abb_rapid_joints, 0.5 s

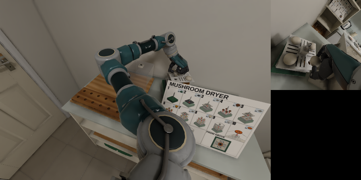R joints 90 37 86 89 -119 -71 55, 44 -678 215, 0 1 -100, -100 -5 0, 22, tips 17 21 107, 17 71 108, 6 44 66, -10 42 59, -22 41 53. Torso joints 740. Base. Head -68 45. Camera 83 -82 614, 26 -65 -71, -93 -37 0
MoveAbsJ [90.0,37.1,86.0,89.5,-119.3,-71.4,54.6], vmax, fine, tool0;
g_MoveTo 21.7;
Set_thumb [16.6,21.1,106.9];
Set_index [16.7,71.5,107.8];
Set_middle [6.2,44.2,65.9];
Set_ring [-9.6,41.8,58.7];
Set_little [-21.8,40.9,53.0];
Set_torso [739.8];
Set_base [0.0,0.0,0.0];
Set_head [-68.0,45.0];

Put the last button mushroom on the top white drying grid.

MoveAbsJ [88.2,37.2,88.9,90.1,-118.0,-69.4,54.9], vmax, fine, tool0;
g_MoveTo 6.7;
Set_thumb [16.6,24.1,105.9];
Set_index [17.8,67.1,106.3];
Set_middle [6.2,44.1,65.1];
Set_ring [-9.7,41.8,58.9];
Set_little [-21.1,40.8,52.2];
